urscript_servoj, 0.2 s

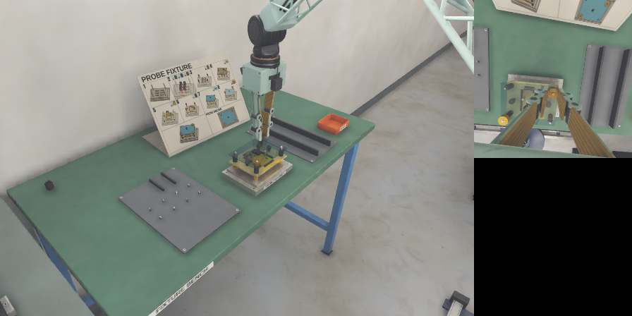R joints 17 49 82 0 50 165, 897 -263 119, 0 0 -100, -4 -100 0, 25. Torso joints 155. Base. Camera 277 534 710, 55 -60 -57, -73 -68 1
servoj([0.2929, 0.8514, 1.4234, -0.0040, 0.8669, 2.8870])
rq_move(219)
set_torso([0.155])
set_base([0.000, 0.000, 0.0000])

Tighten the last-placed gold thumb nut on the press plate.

servoj([0.2921, 0.8519, 1.4222, -0.0036, 0.8672, 2.9327])
rq_move(240)
set_base([0.000, 0.000, -0.0002])
